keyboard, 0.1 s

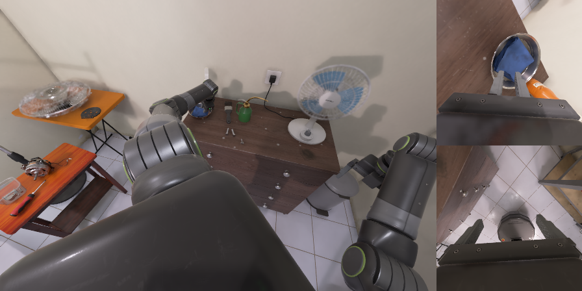R 458 489 216, 0 100 0, 48 0 -88, 110. L -88 587 776, -22 88 41, -42 -47 78, 22. Camera 1468, 0 77 64, 100 0 0

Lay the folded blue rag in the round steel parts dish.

L> d5 r18 s10 z28
